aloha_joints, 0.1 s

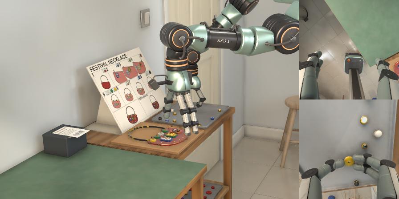R joints -32 48 74 58 -48 44, 193 -565 20, 0 0 -100, 50 -87 0, 16, tips 0 -18 130, 12 15 131, -12 16 131. L joints 41 -11 58 -9 -99 96, 614 134 243, 0 0 -100, 0 -100 0, 126, tips 0 75 145, 12 -74 147, -12 -74 147. Torso joints 945. Base. Camera 1195 1283 699, -38 -88 -29, -91 41 -4
[0.715, -0.200, 1.011, -0.153, -1.734, 1.678, 1.00, 0.000, 0.075, 0.145, 0.012, -0.074, 0.147, -0.012, -0.074, 0.147, -0.562, 0.843, 1.292, 1.011, -0.836, 0.767, 0.13, 0.000, -0.018, 0.130, 0.012, 0.015, 0.131, -0.012, 0.016, 0.131, 0.945, 0.000, 0.000, 0.000]

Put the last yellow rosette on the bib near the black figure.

[0.714, -0.200, 1.012, -0.153, -1.734, 1.678, 1.00, 0.000, 0.075, 0.145, 0.012, -0.074, 0.147, -0.012, -0.074, 0.147, -0.571, 0.853, 1.303, 1.019, -0.835, 0.774, 0.10, 0.000, -0.016, 0.129, 0.012, 0.014, 0.130, -0.012, 0.015, 0.130, 0.945, 0.000, 0.000, 0.000]
